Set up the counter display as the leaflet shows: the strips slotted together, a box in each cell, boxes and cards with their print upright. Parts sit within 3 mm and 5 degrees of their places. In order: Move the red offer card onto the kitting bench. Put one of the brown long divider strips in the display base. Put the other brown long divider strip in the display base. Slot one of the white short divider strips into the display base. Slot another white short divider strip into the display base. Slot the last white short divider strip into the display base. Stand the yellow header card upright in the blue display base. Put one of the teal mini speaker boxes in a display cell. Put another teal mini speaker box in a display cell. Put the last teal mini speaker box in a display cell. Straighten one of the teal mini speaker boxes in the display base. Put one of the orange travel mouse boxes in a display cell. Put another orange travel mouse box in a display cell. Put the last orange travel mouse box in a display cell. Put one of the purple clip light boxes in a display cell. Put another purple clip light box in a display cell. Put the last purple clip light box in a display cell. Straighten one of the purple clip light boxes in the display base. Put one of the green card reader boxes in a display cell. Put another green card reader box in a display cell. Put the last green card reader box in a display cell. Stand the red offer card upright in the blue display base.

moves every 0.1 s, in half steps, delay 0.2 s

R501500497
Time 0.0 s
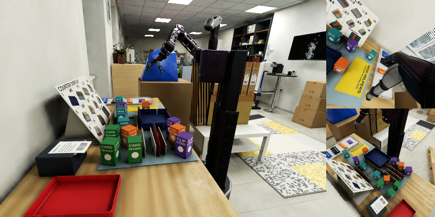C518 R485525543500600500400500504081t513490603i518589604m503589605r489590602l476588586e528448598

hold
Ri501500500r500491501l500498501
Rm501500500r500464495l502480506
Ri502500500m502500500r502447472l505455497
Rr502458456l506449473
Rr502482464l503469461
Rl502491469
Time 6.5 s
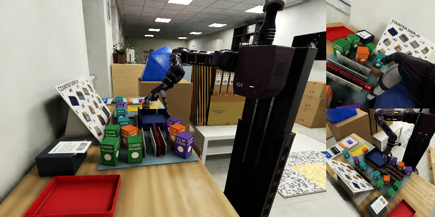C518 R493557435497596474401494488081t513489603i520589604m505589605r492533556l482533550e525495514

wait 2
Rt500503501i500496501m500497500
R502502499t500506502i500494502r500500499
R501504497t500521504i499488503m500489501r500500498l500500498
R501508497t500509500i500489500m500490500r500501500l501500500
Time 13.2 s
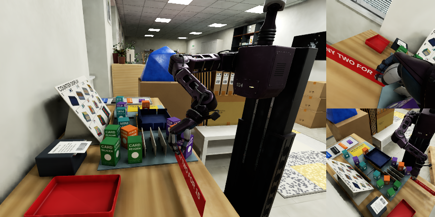C518 R515575366498596473402494483000t513533604i520544605m505545604r491536547l482535543e517508440

hold
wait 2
R503502501
R502506499
R502510499499500498500
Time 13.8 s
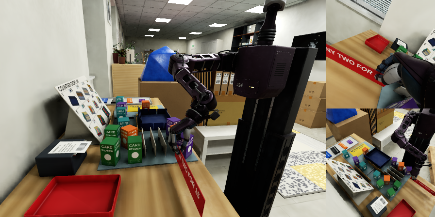C518 R515576366498596473402494483000t513533604i520544605m505545604r491536547l482535543e517508440

R502512499496500497500
R500512500
R500512500497500499500
R502510499
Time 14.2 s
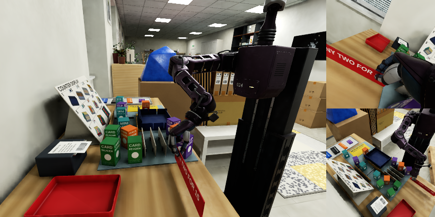C518 R515578366500596472402495483000t513533604i520544605m505545604r491536547l482535543e517510441

R503510501497498499500
R503510501
R503512501e503504496
R504512498
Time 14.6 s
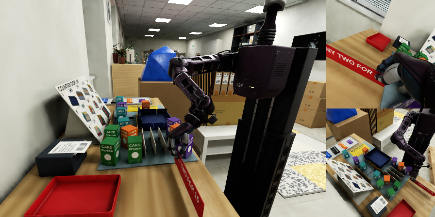C518 R515580366501595470402495482000t513533604i520544605m505545604r491536547l482535543e517512442

R504512498
R502510499
R502510499
R502510499
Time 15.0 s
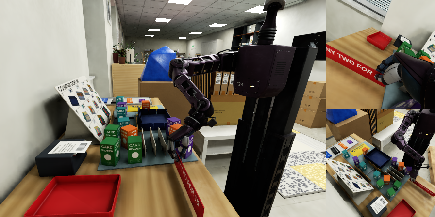C518 R515583366501595470402495482000t513533604i520544605m505545604r491536547l482535543e518513441

R503510501
R503508501
R502506499
R502506499
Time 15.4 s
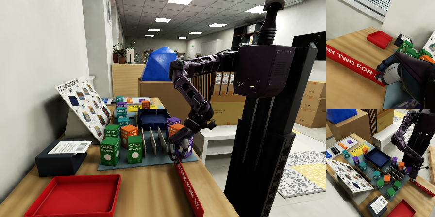C518 R515585366501595470402495482000t513533604i520544605m505545604r491536547l482535543e518514441

hold
R502500499
hold
R502500499
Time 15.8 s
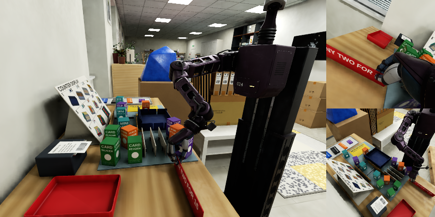C518 R515585366501595470402495482000t513533604i520544605m505544604r491536547l482535543e518515441

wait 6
Rt501505498i499497499m500498499
Rt499500500i500499500m500499500
Rt500498500i500502500m500502500
Rt500499500
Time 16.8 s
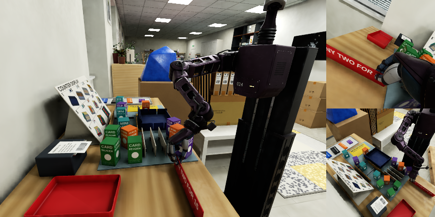C518 R515585366501595470402495482000t513533604i520544605m505545604r491536547l482535543e518515441

Rt500499500
Rt500497500i500503500m500503500
R503498501
Ri500504500m500504500r500500503l500500501
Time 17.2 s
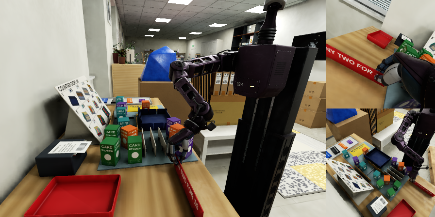C518 R515586366501595470402495482004t513530604i520547605m505547604r491536547l482535543e518515441

Rr500499503l500498505
Rm500502501r500498505l500499503
Rt500494501i500506501m500506501r500499503
Rl500500501
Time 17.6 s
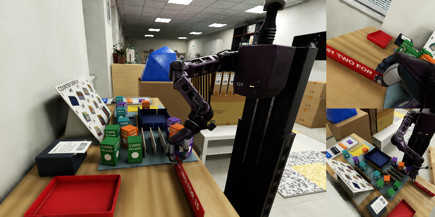C518 R515586366501595470402495482010t513528604i520551605m505551605r491534550l481533547e518515441

Rt500495500i500505500r500500502
Rl501500501
Rr500500502l501500501
Rr500500502l500500501
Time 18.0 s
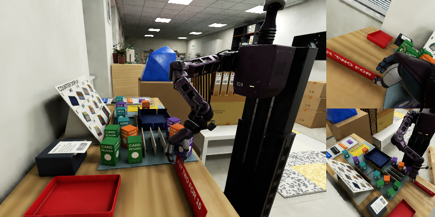C518 R515585366501595470402495482021t513523605i520556605m505556605r491534553l481533547e518515441

R502490499l500500501
R502476499l500500501
R502466499
R502464499
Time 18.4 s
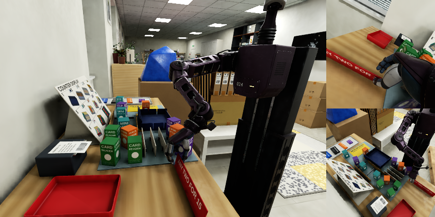C518 R515584366501595470402495482022t513522604i520557605m505556605r491534555l482533549e518514441

R502472499l501500501
hold
hold
Rl500499500
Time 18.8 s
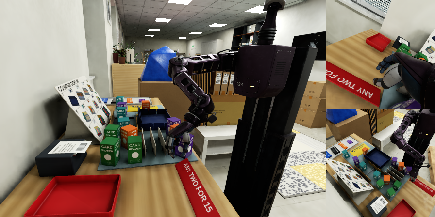C518 R515578366501595470402495482022t513522604i520557605m505556605r491534555l482533550e517510442

hold
R498498510
R485498528504502503500
R468498549506502504500t500502500i500499500m500498500e486484536
R454498569510500506500t501507499i499497500m500496499r500500499l500501499e481476556
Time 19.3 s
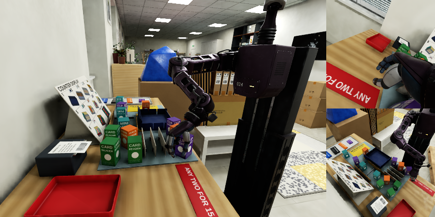C518 R514578367501596470402495482022t513522604i520557605m505556605r491534555l482533550e516510444

R446498585511500508500t500502500i500499500m500499500r501500500l501500500e481476565
R442498591511502508500t500499500m500501500r500500501l500500501e483480575
R440496592511502508500i501500500m500501500r500500501e488482575
R441498589512500507500e492480571
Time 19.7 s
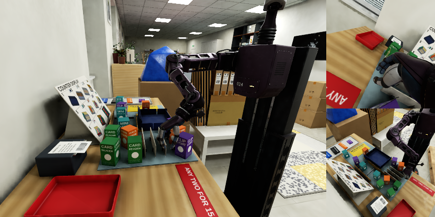C518 R503578383496597477402491483016t513526604i520555605m505554605r492534555l482533549e512506457

R443498588512500507500t500502500i500499500m500498500e496482573
R443498588511500508500t500507499i499497499m500497499r500500498l501500498e500484572
R442498591511502508500t500501500i499499500m500499500r500500499l501500500e505496578
R440498592511502508500t500504499i499497500m500498499r500500499l500500499e510510584
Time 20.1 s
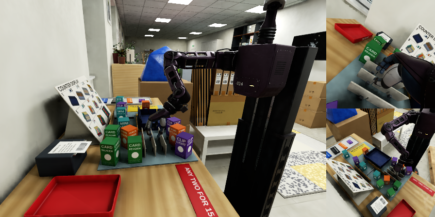C518 R490577402490598485402488482017t513525604i520555605m505554605r492534556l482533550e511502473

R443496588511502508500t500499500i500501500m500500501r500500501l500500501e513510576
R446498585511502508500t500504499i500499499m500498499r500500499l500500499
R456498569510500506500t500497501i501501500m500501500r500500501l500500501e514508551
R468498549507500505500m500501500e512512539
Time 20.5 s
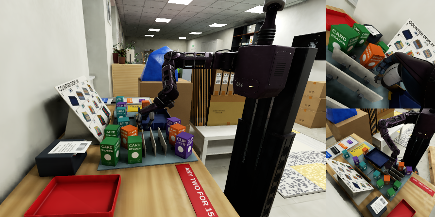C518 R477577422484598492403483482012t513528603i519553605m505552605r492534555l482533550e513503489

R481498529m500502501
hold
hold
R502498499
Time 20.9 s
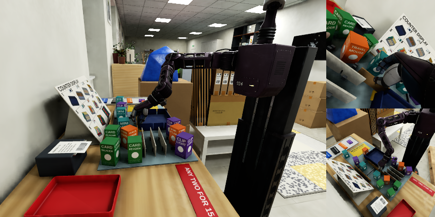C518 R470577431482598496403481482015t513526604i520554605m505553605r492534556l482533550e515504495

R502498499
R502508499
R502524499
R502534499
